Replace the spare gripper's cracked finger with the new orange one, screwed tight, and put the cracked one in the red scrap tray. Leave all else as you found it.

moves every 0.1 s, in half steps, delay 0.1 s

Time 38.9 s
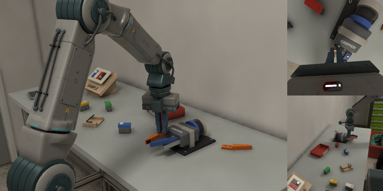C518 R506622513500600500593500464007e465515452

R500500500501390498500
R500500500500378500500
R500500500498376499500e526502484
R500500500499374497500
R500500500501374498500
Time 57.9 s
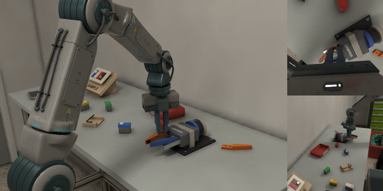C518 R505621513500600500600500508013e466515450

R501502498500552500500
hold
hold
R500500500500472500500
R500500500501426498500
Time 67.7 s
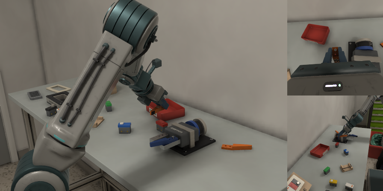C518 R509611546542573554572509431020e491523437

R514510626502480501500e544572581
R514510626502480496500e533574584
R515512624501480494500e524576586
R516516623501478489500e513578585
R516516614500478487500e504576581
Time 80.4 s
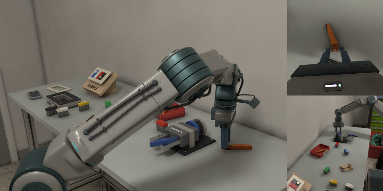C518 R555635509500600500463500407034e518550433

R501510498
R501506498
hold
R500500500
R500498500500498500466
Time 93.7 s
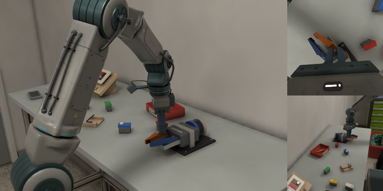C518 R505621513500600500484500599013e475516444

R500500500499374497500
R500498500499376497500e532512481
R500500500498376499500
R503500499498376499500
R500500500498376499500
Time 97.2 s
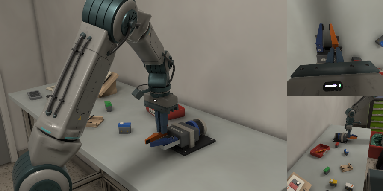C518 R505622513500600500442500581007e480518441

R501502503501624503500
R501502503502624501500e479496514
R501502503502626501500
R502502501502626501500
R502502501502624501500
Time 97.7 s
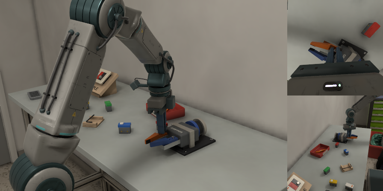C518 R505621513500600500547500588007e474516446

R502502501500624500500
R500502500499624502500
R500502500502624501500
R500502500502624501500e486498511
R500502500500598500500
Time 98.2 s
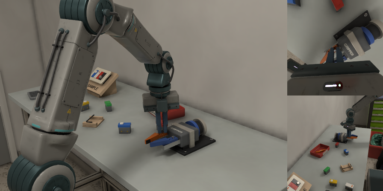C518 R505621513500600501600500497007e467515450

R500502500499552502500
hold
hold
R500502500500498500514
R500502500500498500506
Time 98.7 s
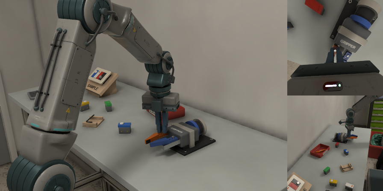C518 R506621513500600500593500464007e466515451

hold
hold
R498500499500492500500
R500498500498450499500
R500496500499406497500
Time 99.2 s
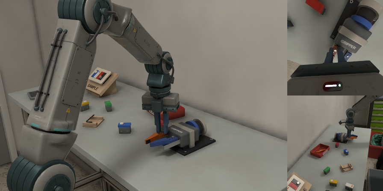C518 R505622513500600500595500469013e466515451

R502496501501382498500
R500498500500376500500
R500500500498374499500e524504483
R500500500498374499500
R501500498500376500500
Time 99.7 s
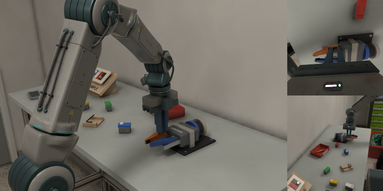C518 R505621513500600500574500567013e470515448

R500500500500376500500
R500500500499376497500
R500500500499376497500e527506482
R500500500498376499500
R501500498498374499500
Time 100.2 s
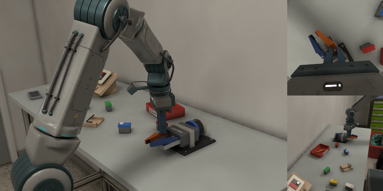C518 R505621513500600500473500596013e476516444

R500498500500374500500
R498500499500376500500e535514480
R502500501498376499500
R502500501499376497500
R500498500499376497500e540518478
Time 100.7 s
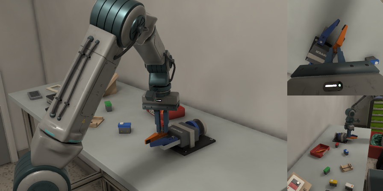C518 R505621513500600500404500529013e484519439

R500500500501376498500
R502502501500376500500
R498502499498376499500
R500500500499376497500e547532479
R501500498499376497500
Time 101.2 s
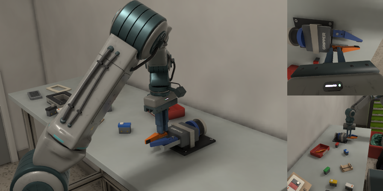C518 R505621513500600500440500420013e495525434

R501500498498376499500
R500502500498374499500
R500502500501374498500e549548482
R503504499501384498487
R500502500500426500500
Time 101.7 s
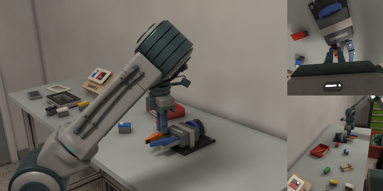C518 R505621513500600500536500407013e507535429

R501502498498470499500
hold
R501502498500510500500
R501502498500550500500
R501502498499596502500
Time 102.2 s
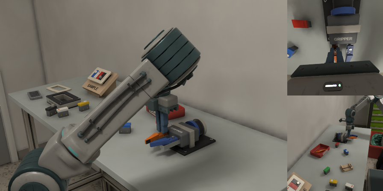C518 R505622513500600501560501420007e510539428

R500502500499620502500e459458515
R500502500499626502500
R500502500500626500500
R500502500500626500500
R499502502502626501500e456470520
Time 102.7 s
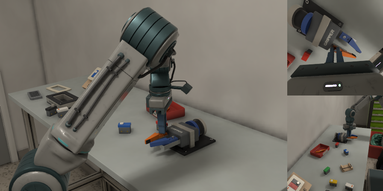C518 R505622513500600500460500408007e500529432

R499502502501624503500
R499502502501624503500
R501502503502624501500
R501502503500624500500
R501502503502624501500e465484520
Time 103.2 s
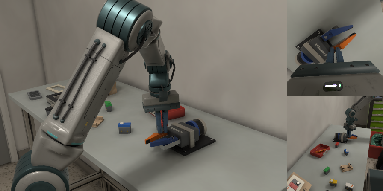C518 R505622513500600500400500495007e488521437

R501502503502626501500
R501502503502626501500
R503502504501624503500
R503504504502624501500
R503504504502624501500e477494515
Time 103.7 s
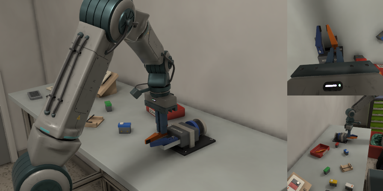C518 R505622513499600500451500587007e479517442

R501504503502624501500
R501504503502624501500
R502504501500624500500
R502504501500624500500
R502504501502626501500
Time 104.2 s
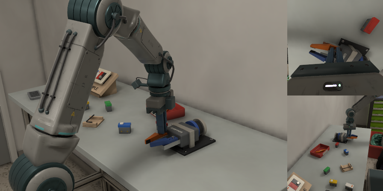C518 R505622513500600500547500588007e472516446

R502504501502626501500e485498512
R500504500502624501500
R500504500499624502500
R500504500499616502500
R500504500500576500500
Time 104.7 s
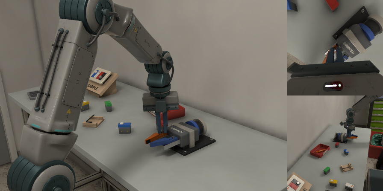C518 R505622513500600500599500486007e467515450

hold
R500504500500504500500
hold
R500504500500500500515
R500504500500500500505
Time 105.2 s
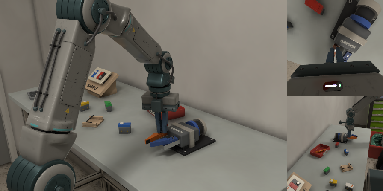C518 R505622513500600500593500464008e465515451

R500502500500490500500
R500498500500450500500
R500496500498404499500
R500496500498380499500e522502484
R500496500498376499500
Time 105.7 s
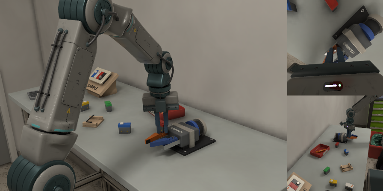C518 R505622513500600500600500507012e467515450

R501498498500376500500
R500500500500374500500
R500502500498374499500
R500500500499376497500e526506484
R500500500501376498500
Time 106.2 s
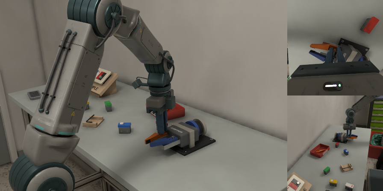C518 R505621513500600500538500593012e472516447

R501498498500376500500
R500500500498376499500
R500500500498376499500e531510484
R500500500499374497500
R503500499499374497500
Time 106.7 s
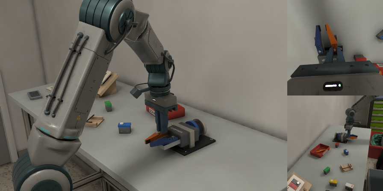C518 R505621513500600500434500575012e479517442

R500500500498376499500e537514481
R500500500498376499500
R500500500500376500500
R498500499498376499500e542522479
R500500500499376497500
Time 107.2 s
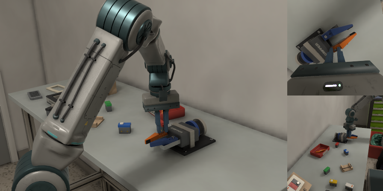C518 R505621513500600500401500485012e488521437

R503500499499376497500
R500500500500376500500
R500500500500376500500e551536479
R501502498499376497500
R501502498499376497500
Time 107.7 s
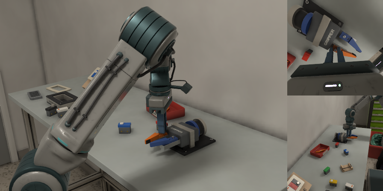C518 R505621513500600500480500402012e499528432

R500502500499376497500e548548484
R502502501500384500488
R502502501500424500500
hold
R501502498
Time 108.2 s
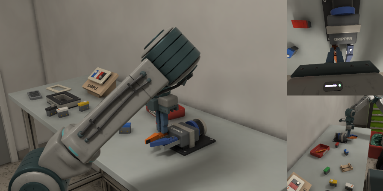C518 R505622514500600500564500423007e510539428

R501502498500508500500
R501502498500550500500
R501502498499596502500
R500502500499620502500
R500502500499624502500e455460518
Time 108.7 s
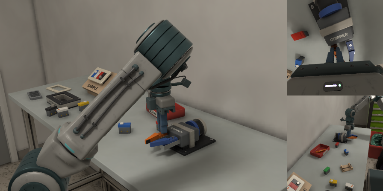C518 R505622513499600500526500403007e507535429

R500502500500626500500
R499502502500626500500
R499502502502624501500e456468520
R499502502502624501500
R499502502502624501500
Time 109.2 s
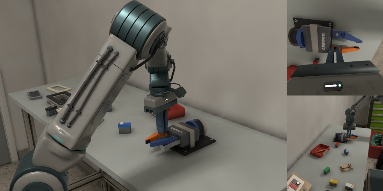C518 R505622513500600500425500434007e495525434

R501504503501624503500
R501504503501624503500
R501504503502626501500e467486521
R501504503500626500500
R503504504502624501500
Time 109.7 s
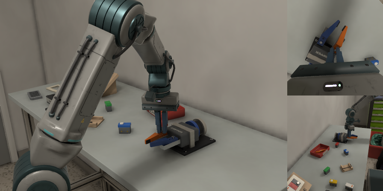C518 R505622513500600500408500539007e484519439

R503504504502624501500
R503504504502624501500
R503504504502624501500
R503504504502624501500e479496514
R504504502502626501500
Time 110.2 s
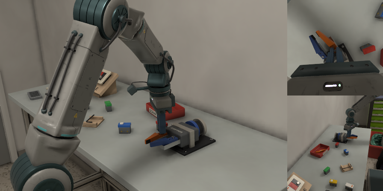C518 R505621513500600500493500600007e476516444

R504504502502626501500
R502504501500624500500
R502504501500624500500
R502504501500624500500
R503504499502624501500
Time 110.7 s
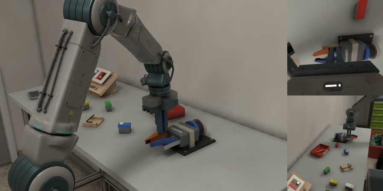C518 R505621513500600500587500550007e470515448

R501504498502624501500e487498512
R501504498499618502500
R501504498499576502500
R500504500500530500500
hold
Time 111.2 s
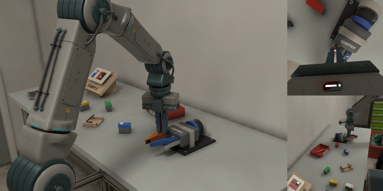C518 R506621513500600500593500464007e466515451

hold
R500504500500498500514
R500504500500498500505
hold
hold
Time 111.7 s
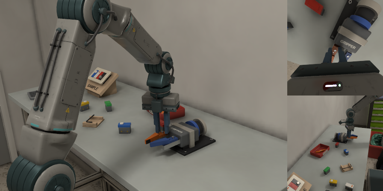C518 R506622513500600501593500464012e466515451

R499500497500492500500
R499498497498450499500
R500496500498406499500
R499496502498380499500
R500498500498376499500
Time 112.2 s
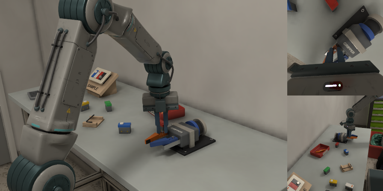C518 R505621513500600500600500507012e467515450

R500498500500374500500e524504483
R500500500500376500500
R503500499500376500500
R500500500499376497500
R500500500499374497500e527506482
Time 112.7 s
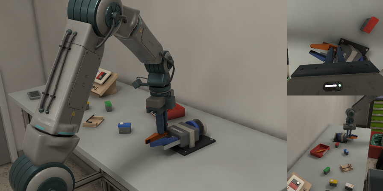C518 R505621513500600500538500592012e472516446

R500500500498374499500
R501500498498376499500
R500500500500376500500
R498500499500376500500
R503500499499376497500e534512481
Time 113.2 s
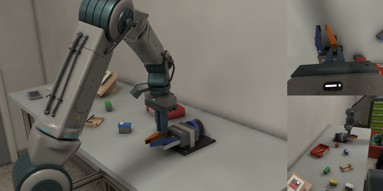C518 R505621513500600500434500575012e479517442

R500500500499376497500
R500498500498376499500
R500500500498376499500
R500500500499376497500e543522477
R500500500501376498500
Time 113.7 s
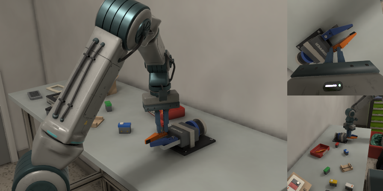C518 R505621513500600500403500474012e487521438

R501500498500376500500
R500500500498374499500
R500500500499374497500
R503500499499376497500e548538480
R501502498498376499500
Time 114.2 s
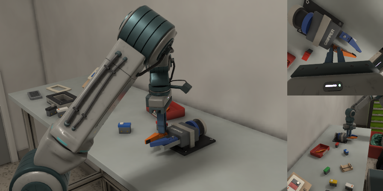C518 R505621513500600500481500402012e499528432

R500504500498376499500
R500504500501384498488
R500502500501426498500
R501502498500470500500
hold
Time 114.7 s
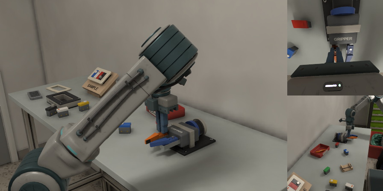C518 R505622513500600500564500423006e509537428

R501502498500510500500e503504499
R501502498500552500500
R501502498499596502500
R500502500499620502500
R500502500499626502500
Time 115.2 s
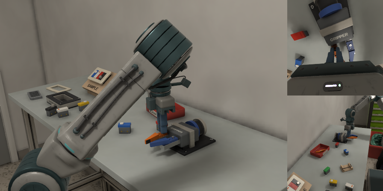C518 R505622513500600500526500403006e507535429

R500502500500626500500e452462518
R500502500502626501500
R499502502502624501500
R499502502501624503500
R499502502499624502500
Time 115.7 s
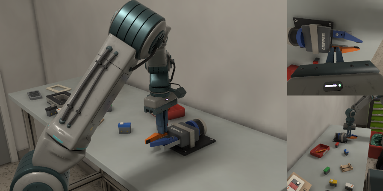C518 R505622513500600500425500434006e494525434

R501502503501624503500e462478521
R501502503502624501500
R501502503502626501500
R501502503500626500500e468488519
R501502503500624500500
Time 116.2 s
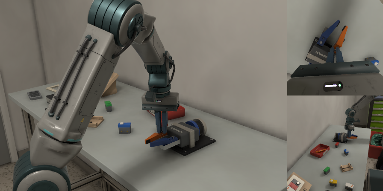C518 R505622513500600500408500539006e484519439

R503502504502624501500
R503502504502624501500
R503502504502624501500
R503502504502624501500
R504504502502626501500
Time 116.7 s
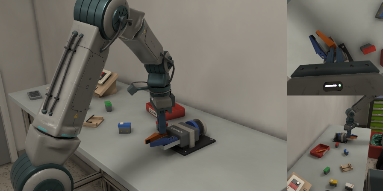C518 R505622513499600500493500600006e476517444

R502504501502626501500e480496512
R502504501500624500500
R502504501500624500500
R502504501500624500500
R502504501502626501500
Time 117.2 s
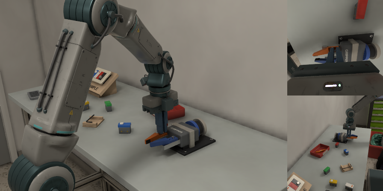C518 R505622513500600500586500550006e470515448

R501504498502626501500
R501504498500616500500e486498511
R500504500499574502500
R500504500499530502500
hold
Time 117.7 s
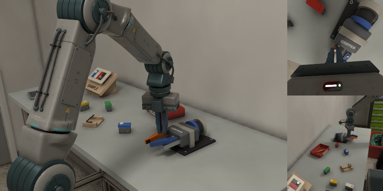C518 R506622513500600500594500465006e466515451

hold
R500504500500498500514
R500504500500498500506
hold
hold
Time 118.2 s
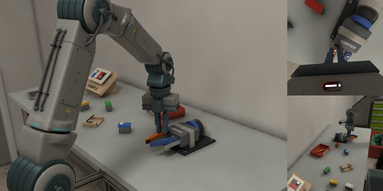C518 R506622513500600500593500464012e466515451

R499498497500492500500
R501498498498450499500
R500496500499406497500
R499496502501380498500
R500496500500376500500
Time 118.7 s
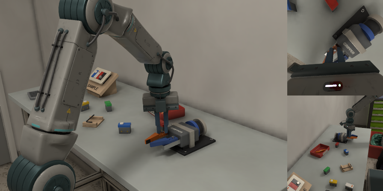C518 R505622513500600500600500507012e467515450

R501498498498376499500
R500500500498376499500e526504484
R500500500498374499500
R503500499500374500500
R500500500500376500500
